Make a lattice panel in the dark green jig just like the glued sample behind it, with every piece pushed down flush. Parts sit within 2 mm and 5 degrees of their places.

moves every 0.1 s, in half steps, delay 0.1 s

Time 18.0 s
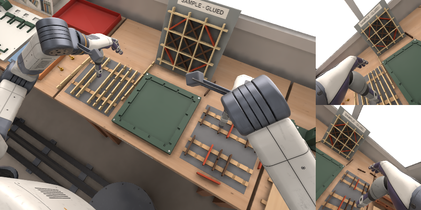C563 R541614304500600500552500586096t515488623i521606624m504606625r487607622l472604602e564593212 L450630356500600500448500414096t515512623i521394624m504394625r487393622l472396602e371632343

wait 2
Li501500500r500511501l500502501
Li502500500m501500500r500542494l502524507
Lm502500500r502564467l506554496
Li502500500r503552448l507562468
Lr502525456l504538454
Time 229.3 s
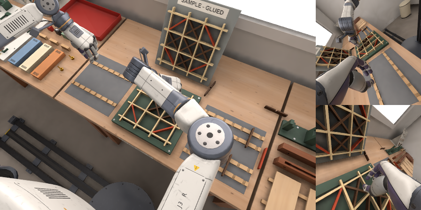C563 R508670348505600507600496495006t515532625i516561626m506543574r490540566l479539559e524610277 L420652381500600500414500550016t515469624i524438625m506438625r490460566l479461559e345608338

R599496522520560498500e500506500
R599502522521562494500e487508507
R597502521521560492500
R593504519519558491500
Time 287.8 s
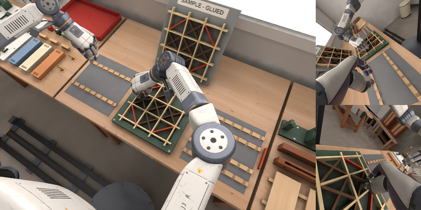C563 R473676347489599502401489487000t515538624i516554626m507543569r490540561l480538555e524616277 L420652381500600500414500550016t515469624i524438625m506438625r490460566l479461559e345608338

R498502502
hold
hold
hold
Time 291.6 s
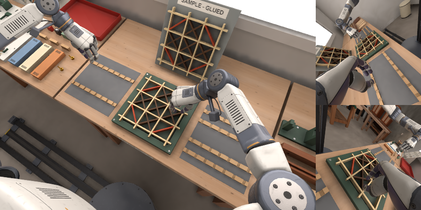C563 R515669323490600500402491516005t515532624i516561625m506543574r491541566l479539559e555609244 L420652381500600500413501550016t515469624i524438625m506438625r490460566l479461559e345608338

R603498444500522498500
R605500444500522500500e534500416
R605500444498522500500e528500424
R604500446498522500500e521498429
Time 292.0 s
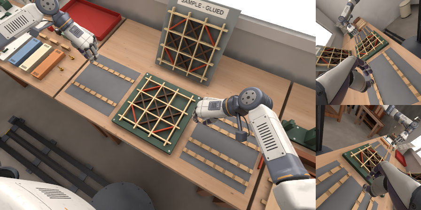C563 R536669312491600502405491530005t515532624i516561625m506543574r491541566l479539559e562608228 L420652381500600500414501550016t515469624i524438625m506438625r490460566l479461559e345608338

R604502446498522498500e517500433
R604500446500522498500e515500437
R605500444500520498500e511500441
R605500444500520500500e508502446
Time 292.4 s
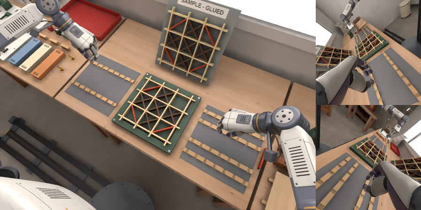C563 R556669300492600503411492544005t515532624i516561625m506543574r491541566l479539559e565608215 L420652381500600500413500550016t515469624i524438625m506438625r490460566l479461559e345608338

R605500444498522500500e506504452
R600502445498522500500e501500460
R594504449498520498500
R582510456500514498500
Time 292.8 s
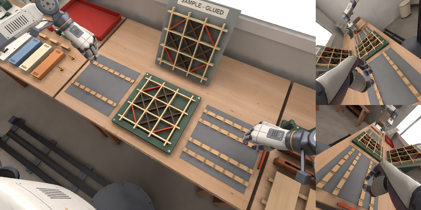C563 R575670289493600503418492556005t515532624i516561625m506543574r491541566l479539559e566609206 L420652381500600500413500550016t515469624i524438625m506438625r490460566l479461559e345608338

R569516463500510498500
R548526476
R527530486
R510528497
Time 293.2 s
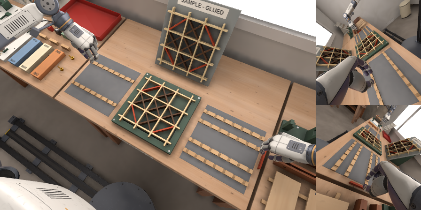C563 R586674283493600504420492560005t515532624i516561625m506543574r491541566l479539559e566611206 L420652381500600500413500550016t515469624i524438625m506438625r490460566l479461559e345608338

R502518500
R500510502500500500500
hold
R500500500
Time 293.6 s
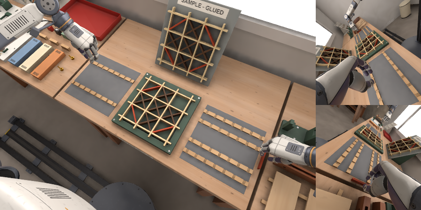C563 R586677283493600504420492560005t515532624i516561625m506543574r491541566l479539559e566613206 L420652381500600500414500550016t515469624i524438625m506438625r490460566l479461559e345608338

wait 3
R498512498
R498522498
R498526498
R500522500500502500500
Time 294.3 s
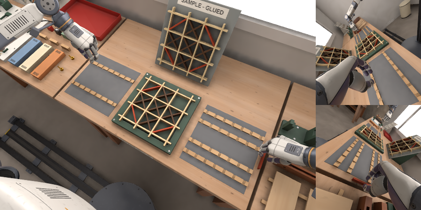C563 R586679283493600504420492560005t515532624i516561625m506543574r491541566l479539559e566614206 L420652381500600500414500550016t515469624i524438625m506438625r490460566l479461559e345608338

R500516500
R500510500
hold
R500502500
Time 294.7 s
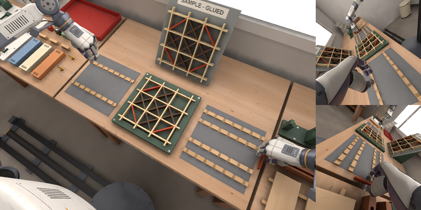C563 R586682283493600504421492561005t515532624i516561625m506543574r491541566l479539559e565615206 L420652381500600500414500550016t515469624i524438625m506438625r490460566l479461559e345608338

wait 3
Rt500505500i500495500
hold
Rt500505500i500495500
Rt501505500i501495500
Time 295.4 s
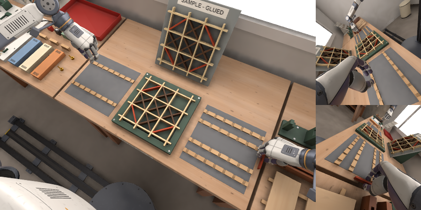C563 R586682283493600504421492561000t515536624i516557626m506543574r491541566l479539559e565615206 L420652381500600500414500550016t515469624i524438625m506438625r490460566l479461559e345608338

Rt500505500i500495500
Rt500501500i500497500
Rt501505498i501494498m500501499r499500499
Rt501509496i502490496m500500497r499500497l500501498
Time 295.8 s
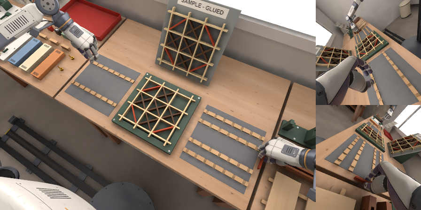C563 R586682283493600504421492561000t515537625i516555626m506543574r491541566l479539559e565615206 L420652381500600500414500550016t515469624i524438625m506438625r490460566l479461559e345608338

Rt501512495i502490495l501500497
Rt501513496i502489496m501500497r500500497l501501497
Rm501500497r500500497l501501497
Rt501511497m500500497
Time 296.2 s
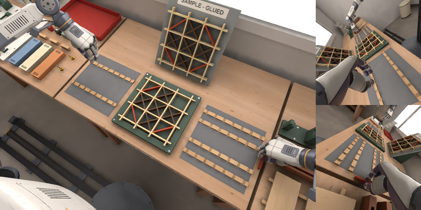C563 R586682283493600504421492561000t515539624i516555626m506543571r490541562l479539556e565615206 L420652381500600500414500550016t515469624i524438625m506438625r490460566l479461559e345608338

Rm500500497r500500497l500500498
Rm500500497l500500498
Rm500500497r500501497l500500498
Rl501499500
hold
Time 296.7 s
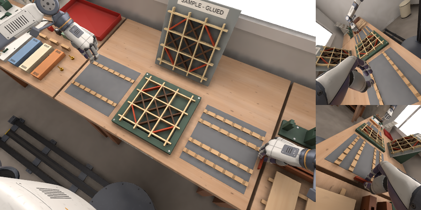C563 R586682283493600504421492561000t515539624i517555626m506543565r490542558l479539553e565615206 L420652381500600500414500550016t515469624i524438625m506438625r490460566l479461559e345608338

Rm500500499r500500499
Rl501499501
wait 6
R500496500
R500490500e502488502
R498476500
R496460504
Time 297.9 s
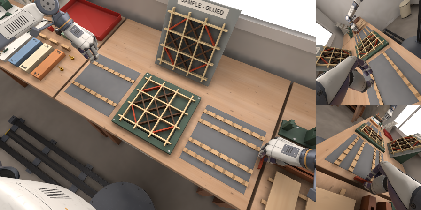C563 R586681283493600504421493561000t515539624i517555626m506544565r490541558l479538554e566613206 L420652381500600500414500550016t515469624i524438625m506438625r490460566l479461559e345609338

R483444513500496500500
R464436527500490500500
R438452547500482502500
R419474562500476502500e498490548
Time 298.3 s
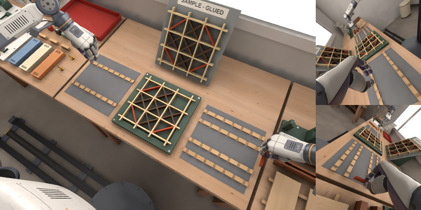C563 R581670287493600504419492557000t515539624i517555626m506544565r490541558l479538554e566610207 L420652381500600500414500550016t515469624i524438625m506438625r490460566l479461559e345609338

R408492571500470502500e493494562
R406498573502470502500e491496567
R404500573502470502500e486502575
R406500571502470502500e482504579
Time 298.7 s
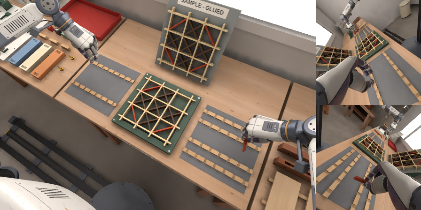C563 R564668301491600503409491541000t515539624i517555626m506544565r490541558l479538554e564609220 L420652381500600500414500550016t515469624i524438625m506438625r490460566l479461559e345608338

R404500571500470502500e475504586
R406500573500470502500e469502590
R404500573502470502500e463504595
R406500573502470502500e454504597
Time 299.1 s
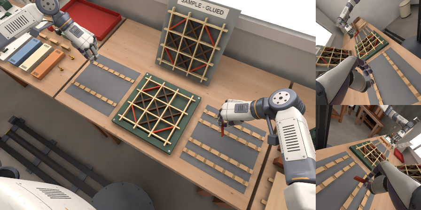C563 R546668315490599501403490521000t515539624i517555626m506544565r490541558l479538554e559609238 L420652381500600500414500550016t515469624i524438625m506438625r490460566l479461559e345608338

R406500571502470502500
R406500571500470502500
R411502567500472502500
R417504562500474500500e423506590
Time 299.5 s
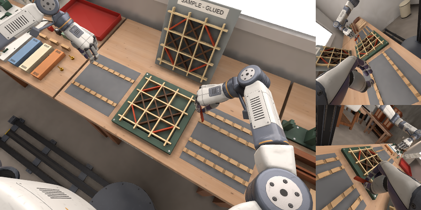C563 R528668329488599499401488501000t515539624i517555626m506544565r490541558l479538554e547612257 L420652381500600500414500550016t515469624i524438625m506438625r490460566l479461559e345609338

R432508551500482500500
R445514542500488500500
R462522529
R476520520502496500500
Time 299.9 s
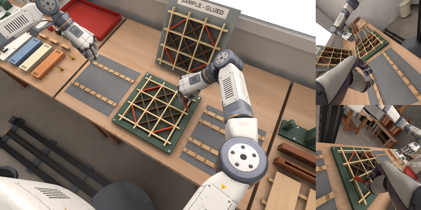C563 R515670339488599497401488489000t515539624i517555626m506544565r490541558l479538554e535614269 L419652381500600500414500550016t515469624i524438625m506438625r490460566l479461559e345608338

R489518509
R496510502
R500504500
R500502500
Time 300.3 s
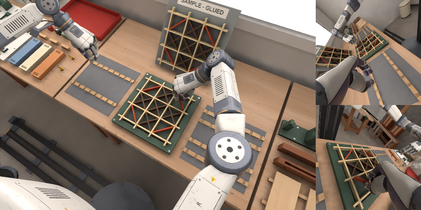C563 R512673341488599498401488488000t515539624i517555626m506544565r490541558l479538554e533616271 L420652381500600500414500550016t515469624i524438625m506438625r490460566l479461559e345608338

hold
hold
hold
R502500498508502501500
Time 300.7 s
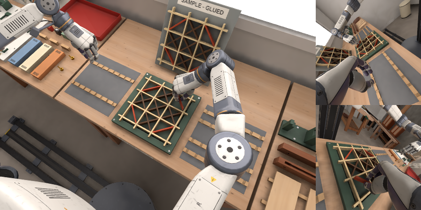C563 R512673341488599498401488488000t515539624i517555626m506544565r490541558l479538554e533616271 L420652381500600500414500550016t515469624i524438625m506438625r490460566l479461559e345608338

R502500494514502499500
R502500494512502499500
R500502498506500500500
R500506502
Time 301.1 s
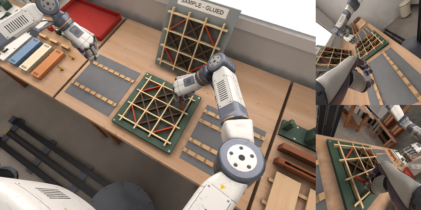C563 R513674341489599505401489488000t515539624i517555626m506544565r490541558l479538554e538615266 L420652381500600500414500550016t515469624i524438625m506438625r490460566l479461559e345608338

R500508502
R500506498
R500504494
R502504494
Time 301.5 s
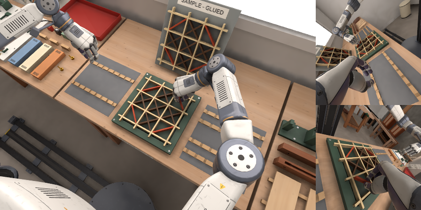C563 R513675341488599505401489488000t515539624i517555626m506544565r490541558l479538554e538616266 L420652381500600500413500550016t515469624i524438625m506438625r490460566l479461559e345608338

R500508498
R500508502496500498500
R500508504492500497500
hold
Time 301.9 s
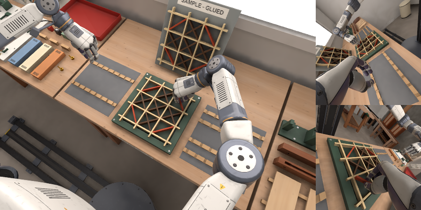C563 R513676341489599503401490488000t515539624i517555626m506544565r490541558l479538554e537617267 L420652381500600500414500550016t515469624i524438625m506438625r490460566l479461559e345608338

hold
hold
hold
hold
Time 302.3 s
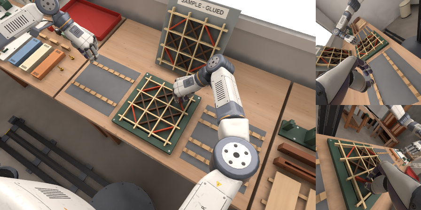C563 R513676341489599502401490488000t515539624i517555626m506544565r490541558l479538554e536617268 L420652381500600500414500550016t515469624i524438625m506438625r490460566l479461559e345608338

R498504502496500500500
R498508502492500497500
R498514502
R500512502
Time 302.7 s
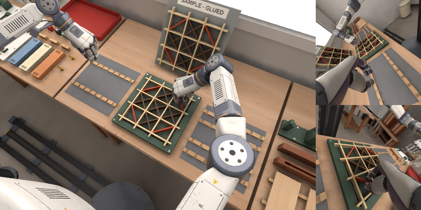C563 R513678341490600498401490489000t515539624i517555626m506544565r490541558l479538554e533618270 L420652381500600500414500550016t515469624i524438625m506438625r490460566l479461559e345608338

R502508500
R500502500
hold
hold
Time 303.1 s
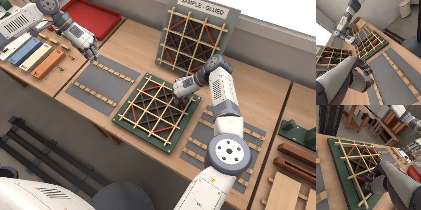C563 R513679341490600498401490489000t515539624i517555626m506544565r490541558l479538554e533618270 L420652381500600500414500550016t515469624i524438625m506438625r490460566l479461559e345608338

Rt501505498i501494498
Rt501500500i500500501
Rt500498500i500502500
Rt500496500i500504500
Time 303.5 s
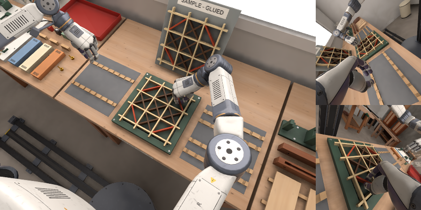C563 R513679341490600498401490489000t515537625i517556627m506543565r490541558l479538554e533618270 L420652381500600500414500550016t515469624i524438625m506438625r490460566l479461559e345608338

Rt500494500i499507499m500500502r500500502l500500501
Ri499506499m500498504l500500502
Rt500498500i499503500m500500507r500499506l500501504
hold
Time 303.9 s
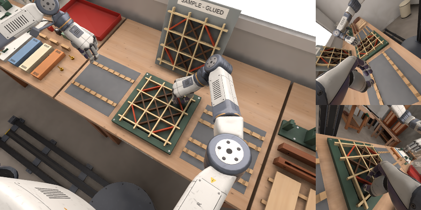C563 R513679341490600498401490489005t515532624i516562625m507542569r490541561l479538556e533618270 L420652381500600500414500550016t515469624i524438625m506438625r490460566l479461559e345608338

R500498500r500499504l500501503
R500494500m500500502r500500502
R500484500m500500502r500500502
R500470500m500500502l500500501
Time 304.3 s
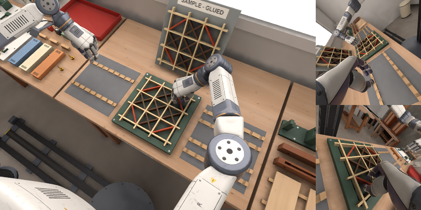C563 R513678341490600498401490489005t515532624i516562626m507543573r490540565l479539559e533618270 L420652381500600500414500550016t515469624i524438625m506438625r490460566l479461559e345608338

R504452494500512500500e531464482
R507436485500530498500
R517434467500548496500
R524442448500556496500
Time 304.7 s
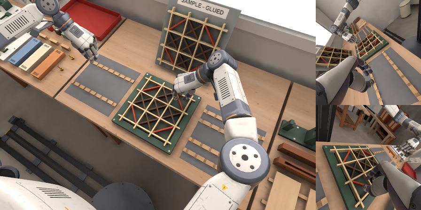C563 R514667338492600500400492506005t515532624i516562626m507543574r490540566l478539560e544609261 L419652381500600500413501550016t515469624i524438625m506438625r490460566l479461559e345608338

R531458432498562496500e590448376
R534470426498564496500e576448373
R532476424498564496500
R532478424498564496500
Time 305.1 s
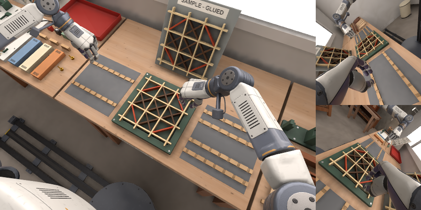C563 R520660325496600502412496547005t515532624i516562626m507543574r490540566l478539560e558599237 L420652381500600500413501550016t515469624i524438625m506438625r490460566l479461559e345609338

R532480428498560496500
R529482434496554498500e519458403
R524484444496546498500
R522486454496536498500
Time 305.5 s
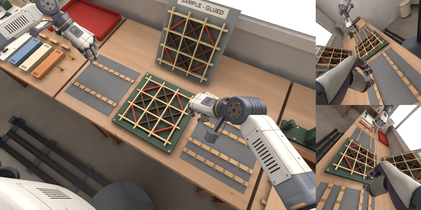C563 R526656311499600501435499576005t515532624i516562626m507543574r490540566l478539560e563591217 L420652381500600500413501550016t515469624i524438625m506438625r490460566l479461559e345609338

R517490461498524498500
R514492471498512500500
R510496481
R505498492500502500500
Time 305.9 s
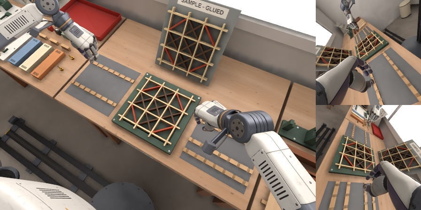C563 R529654305500600500444500583005t515532624i516562626m507543574r490540566l478539560e563590209 L420652381500600500413500550016t515469624i524438625m506438625r490460566l479461559e345609338

hold
hold
hold
Rt500495500i499505499
Rt500483500i499517499
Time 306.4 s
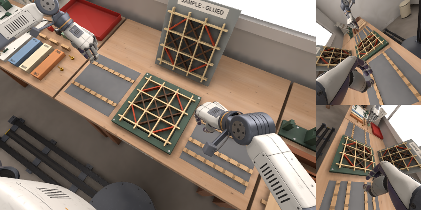C563 R529654305500600500444500583005t515532624i516562626m507543574r490540566l478539560e563590208 L420652381500600500413500550016t515469624i524438625m506438625r490460566l479461559e345609338

Rt500478500i499522500
hold
Ri500508500
hold
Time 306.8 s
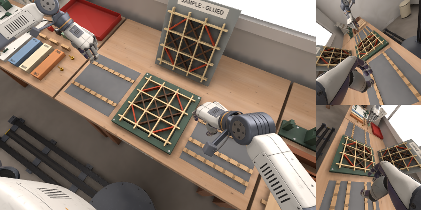C563 R529654305500600500444500583037t515511625i514583626m507543574r490540566l478539560e563590208 L420652381500600500414500550016t515469624i524438625m506438625r490460566l479461559e345609338

hold
hold
hold
hold
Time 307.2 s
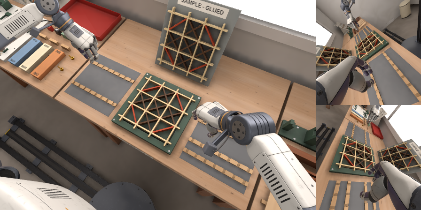C563 R529654305500600500444500583039t514510624i515584625m507543574r490540566l478539560e563590208 L420652381500600500414500550016t515469624i524438625m506438625r490460566l479461559e345609338

hold
hold
hold
hold
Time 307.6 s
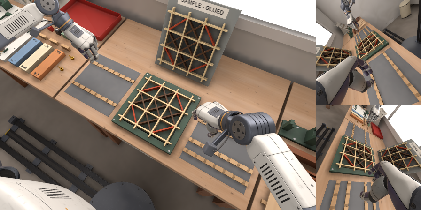C563 R529654305500600500444500583039t514510624i515584625m507543574r490540566l478539560e563590208 L420652381500600500414500550016t515469624i524438625m506438625r490460566l479461559e345609338

done
